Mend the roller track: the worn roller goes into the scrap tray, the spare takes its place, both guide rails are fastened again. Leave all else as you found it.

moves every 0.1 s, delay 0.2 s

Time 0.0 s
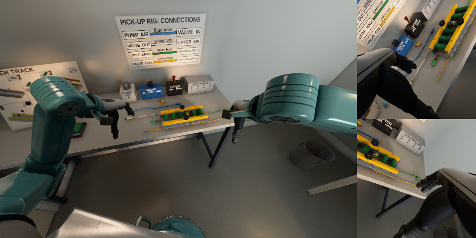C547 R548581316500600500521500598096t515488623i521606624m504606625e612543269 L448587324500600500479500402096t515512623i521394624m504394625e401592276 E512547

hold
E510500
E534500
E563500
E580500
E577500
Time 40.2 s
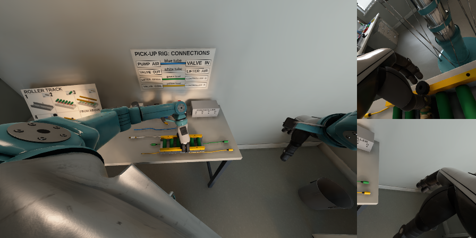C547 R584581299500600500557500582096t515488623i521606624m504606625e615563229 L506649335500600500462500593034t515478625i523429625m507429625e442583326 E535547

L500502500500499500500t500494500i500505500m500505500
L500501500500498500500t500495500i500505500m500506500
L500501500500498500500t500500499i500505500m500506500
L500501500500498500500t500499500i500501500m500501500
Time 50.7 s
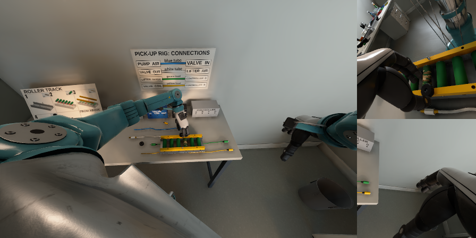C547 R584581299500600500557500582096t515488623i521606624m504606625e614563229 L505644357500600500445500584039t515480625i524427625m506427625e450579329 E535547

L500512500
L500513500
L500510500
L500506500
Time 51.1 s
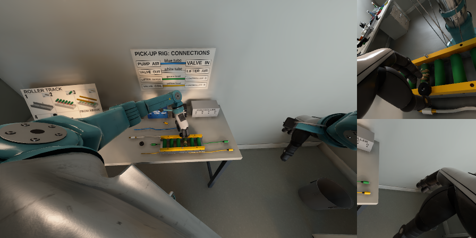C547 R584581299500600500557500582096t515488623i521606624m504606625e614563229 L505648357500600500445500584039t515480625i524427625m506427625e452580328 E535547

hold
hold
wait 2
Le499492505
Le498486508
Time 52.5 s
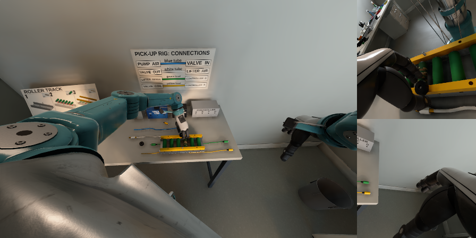C547 R584581299500600500557500582096t515488623i521606624m504606625e614563229 L505650357500600500445499584039t515480625i524427625m506427625e453569334 E535547

Le506488505
Le507488504
Le508488504
Lt501493500i500504500m500505500
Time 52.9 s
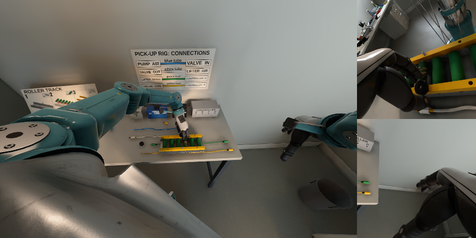C547 R584581299500600500557500582096t515488623i521606624m504606625e614563229 L505650357500600500445500584039t515480625i524427625m506427625e455564336 E535547

hold
L499500500500499500500t500493500i500504500m500505500
L499500500500498500500t500494500i500504500m500505500
L500500500500498500500t500495500i500504500m500505500
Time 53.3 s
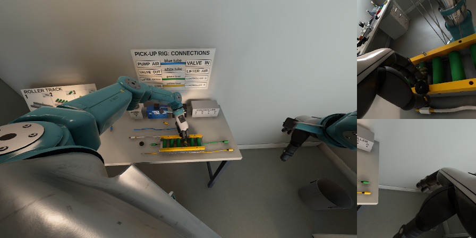C547 R584581299500600500557500582096t515488623i521606624m504606625e614563229 L505650357500600500445500584029t515474625i524430625m506431625e456562337 E535547

L500500500500498500500t500500499i500504500m500502500
Lt500500499i500504500m500500499e501497501
L500500500500499500500i500505500
L500500500500488500500t500495499i500501500m500503499
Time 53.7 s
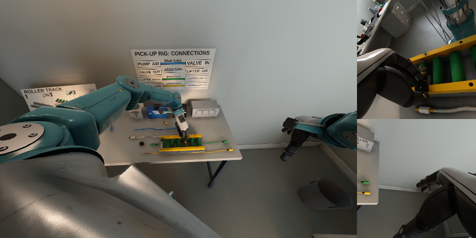C547 R584581299500600500557500582096t515488623i521606624m504606625e614563229 L505650357500600500443499582024t515472624i524435625m506433626e455561337 E535547

L500500500500467500500t501488498i499503499m500506499
L500500501500451500500t501488497
L500500500500445499500t502488497i499505498m500506498
L501500500500445499500t502487496i499506498m499507497
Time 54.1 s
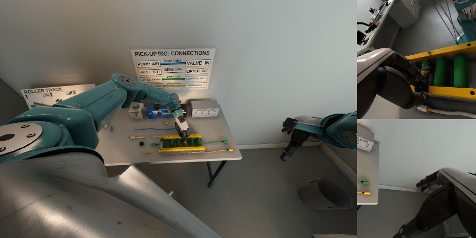C547 R585581299500600500557500582096t515488623i521606624m504606625e615563229 L505650357499600500414499551021t515470624i524435626m507435625e444557338 E535547

L503500499500445499500t502486496i499507498m499508497
L502498500500452498500t502483495i499507498e512467506
L501498501501466499500t503481494e511483504
L500500501501478501500m500507497
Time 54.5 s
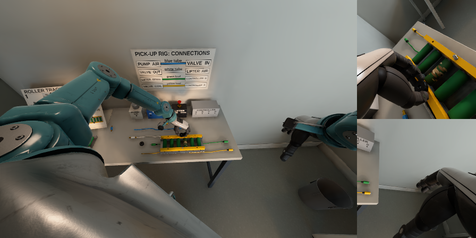C547 R585581299500600500557500582096t515488623i521606624m504606625e615563229 L505650357500600500402500483020t514471624i524437625m506436625e440546339 E535547

L500499501500483501500
L501499501500483500500e498503499
L501499501501483500500
L501499501501482500500e494510498
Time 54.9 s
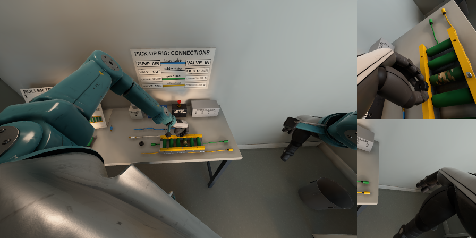C547 R584581299500600500557500582096t515488623i521606624m504606625e614563229 L505650357500600500415500447019t515470624i524436625m506436625e440544339 E535547

L502499501500469499500t502483495i498508498m500508497e493519497
L502499502500454499500e493533494
L501499502500447500500
L500499501500445500500
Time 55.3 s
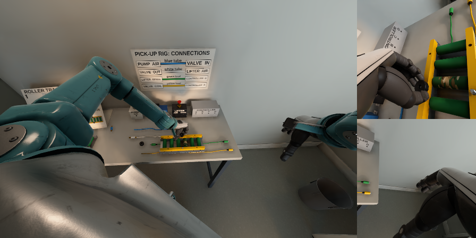C547 R585581299500600500557500582096t515488623i521606624m504606625e615563229 L505650357500600500440500420020t515470624i524436625m506436625e438553338 E535547

L500500501501444500500
L500500502501444501500
L500499502501444501500e539518495
L499499501501447500500
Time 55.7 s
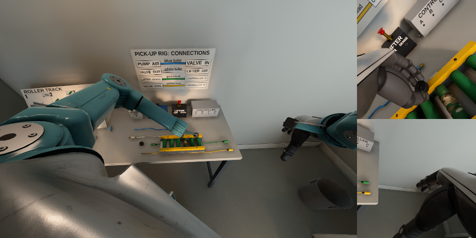C547 R584581299500600500557500582096t515488623i521606624m504606625e614563229 L505650357500600500527500404020t515471624i524436625m506436625e450564336 E535547

L499500501501465500500
L499500501500486501500
hold
hold
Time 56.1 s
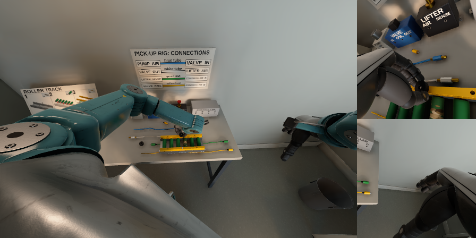C547 R584581299500600500557500582096t515488623i521606624m504606625e614563229 L505650357500600500571500430020t515471624i524436625m506436625e459568334 E535547

L499500501500501500500t501485496i499506498m500506498
L499499501501502500500t500494498i500502499m500502499
L499498501501503500500t500501500i500499500m500499500
L499498501500506500500t500501500i500499500m500499500
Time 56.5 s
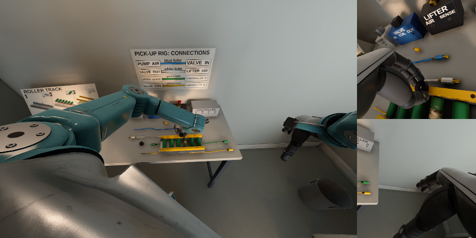C547 R584581299500600500557500582096t515488623i521606624m504606625e614563229 L505649357500600500571501429021t516472624i524436625m506436625e459568334 E535547

L500497501500524500500t500501500i500498500m500498500e485488505
L500497501500545500500t500501500i500497500m500497500
L499498500500554500500t500504500i500495500m500495500
L499500499499556500500t499504499e461480504
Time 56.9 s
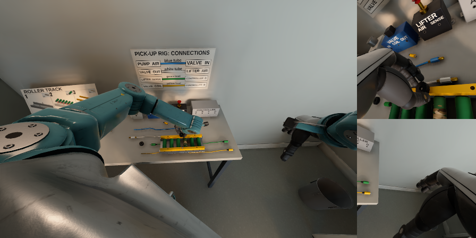C547 R584581299500600500557500582096t515488623i521606624m504606625e614563229 L505649357499600501533501406027t516475625i524433625m506433625e453564336 E535547

L500500499499557500500i500497500m500497500
L501500499499557500500t499501500e465480500
L500501499499557500500
L500500499499557499500
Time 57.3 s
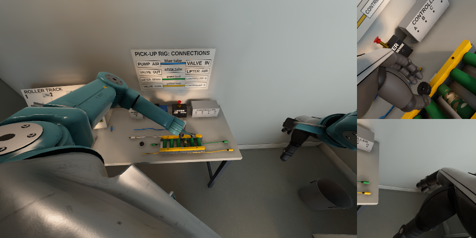C547 R585581299500600500557500582096t515488623i521606624m504606625e614563229 L505649357499600500462500407034t515478624i524429625m506429625e438556337 E535547

L500500499499557499500
L501500500500556499500
L502498502500551498500e530476508
L501498502500546499500
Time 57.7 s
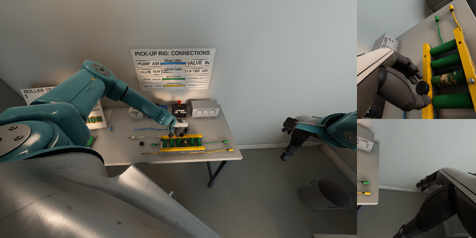C547 R584581299500600500557500582096t515488623i521606624m504606625e615563229 L506649357500600501403501475034t515478624i524429625m506429625e436547338 E535547

L498500499499546501500e524505503
L499500499500551501500e519519500
L498502500500554501500e523530498
L499503500500555501500e532536495
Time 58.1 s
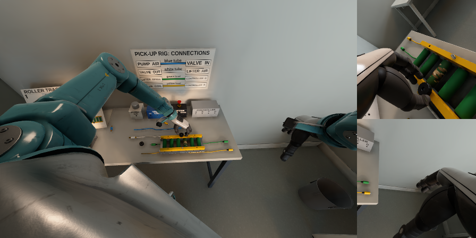C547 R584581299500600500557500582096t515488623i521606624m504606625e614563229 L506648357501600501407501537034t515478624i524429625m506429625e446548340 E535547

L500503500500545501500e532532493
L500502499500523501500
hold
hold
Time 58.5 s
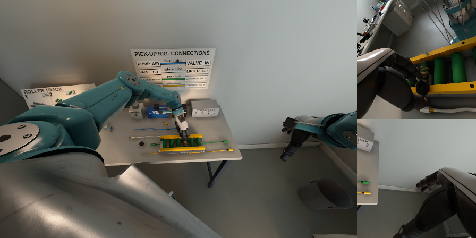C547 R584581299500600500557500582096t515488623i521606624m504606625e614563229 L505649357500600500445500583034t515478624i524429625m506429625e457559337 E535547

L501500500500500500500
hold
L500500500
Lt500494500i500504500m500504500
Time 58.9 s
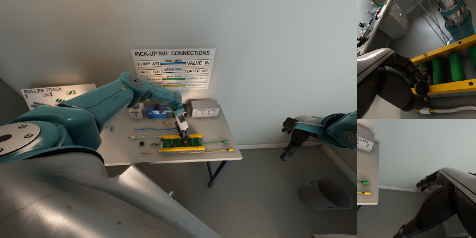C547 R584581299500600500557500582096t515488623i521606624m504606625e614563229 L505649357500600500446499584034t515478624i524429625m506429625e457559337 E535547

L500501501500499500500
L500502501t500495500i500504500m500504500
L500502500500498500500t500495500i500504500m500504500
Li500504500m500504500
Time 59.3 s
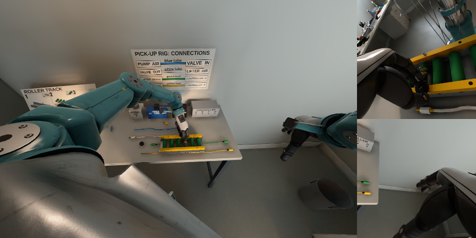C547 R584581299500600500557500582096t515488623i521606624m504606625e614563229 L505650357500600500445499583024t515472625i524433625m506433625e458560337 E535547

L500500500500498500500t500501500i500502500m500499500
L500500500t501494498m500502499
L500500500500498500500t501486496i499505499m500506498
L500500500500488500500t502481494i499508498m500509497
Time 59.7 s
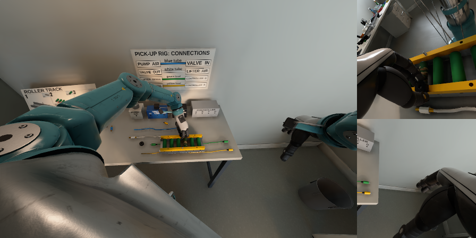C547 R584581299500600500557500582096t515488623i521606624m504606625e614563229 L505650357500600500443499582023t515472625i524435625m506434625e457559337 E535547

L500500500500468500500
L500500500500451500500t502482495i499508498m500509497
L500500500500445499500
L501500500500445499500
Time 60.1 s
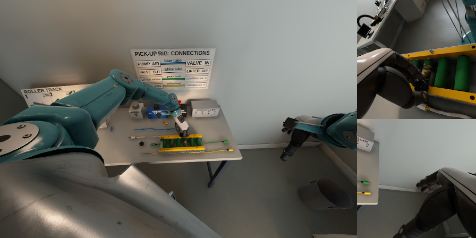C547 R585581299500600500557500582096t515488623i521606624m504606625e615563229 L505650357499600500414499551020t515470624i524436625m506435625e445555338 E535547

L502500500500445499500
L502499500500449499500
L501499501500458499500e509485503
L501500501501465500500e501499500
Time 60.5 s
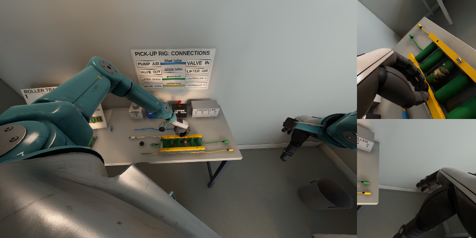C547 R585581299500600500557500582096t515488623i521606624m504606625e615563229 L505650357500600500404500474020t514471624i524437625m507435625e440545339 E535547

L501500501501467501500t504481494e497508499
L501500502501460500500e494520497
L501500502500451500500e495532495
L500500502500446500500e505535495
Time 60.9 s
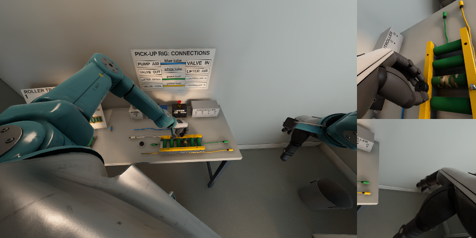C547 R584581299500600500557500582096t515488623i521606624m504606625e615563229 L505650357500600500432500427020t514471624i524437625m507435625e439548339 E535547

L500500502500445500500
L500500502501444500500
L500500502501444501500e539519497
L500500502501444501500
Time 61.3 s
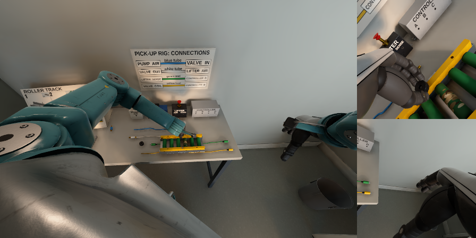C547 R584580299500600500557500582096t515488623i521606624m504606625e614563229 L505649357501600499507499400020t515471624i524437625m507435625e446560337 E535547

L500500502501447501500
L500500501500465500500e523508495
hold
hold
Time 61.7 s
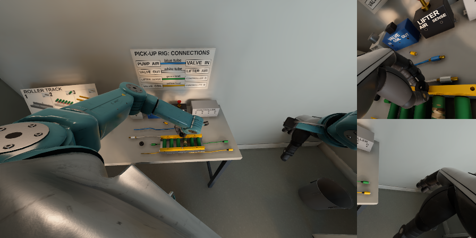C547 R584581299500600500557500582096t515488623i521606624m504606625e614563229 L505649356500600500570500429020t515471624i524436625m507435625e459566335 E535547

L499500501501500501500
hold
hold
L499500501500501500500t503485496i498506498m499506498
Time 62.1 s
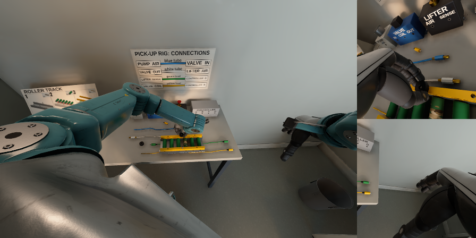C547 R584581299500600500557500582096t515488623i521606624m504606625e614563229 L505650357500600500571500430020t515471624i524437625m507435625e460566335 E535547

Lt501494498i499502499m500502499
L499499502500502500500t500501500i500499500m500499500
L499498502500506500500
L500497501500524500500t500501500i500498500m500498500
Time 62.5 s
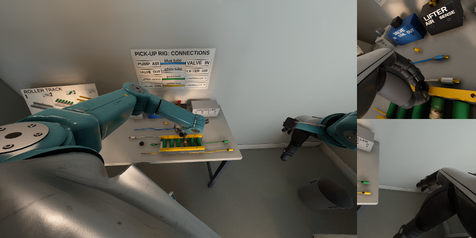C547 R584581299500600500557500582096t515488623i521606624m504606625e614563229 L505649357500600500570500428023t515473625i524436625m506435625e460566335 E535547

L500497501500544500500t500501500i500497500m500497500
L500498500500554500500t499503499i500494500m500495500e463481506
L500499500500557500500t499504499
L500500499499557500500e461480502
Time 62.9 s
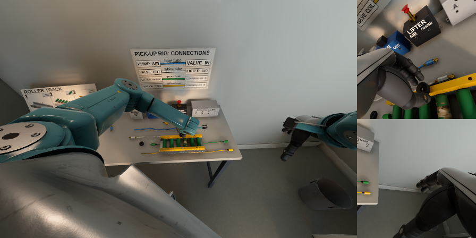C547 R585581299500600500557500582096t515488623i521606624m504606625e615563229 L505649357499600500513500401030t515476624i524431625m506431625e450561337 E535547

L500500499499557499500t500501500m500499500
L500500499499557499500
L500500499500557499500
L501500499500557499500
